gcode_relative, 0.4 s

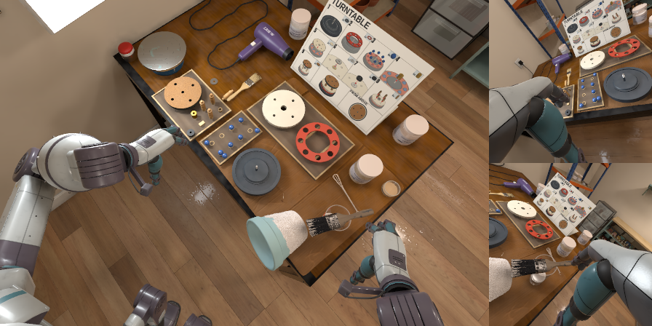R 634 -429 970, 0 0 -100, 100 0 0, 119, tips 21 -13 152, 30 130 154, 6 130 155. L 621 158 955, 0 0 -100, -100 0 0, 119, tips 21 14 152, 30 -130 154, 6 -130 154. Base. Camera 481 -174 1695, 30 17 -94, 46 -89 -1

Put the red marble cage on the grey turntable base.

M100 (base) 8.1 27.8 -2.5
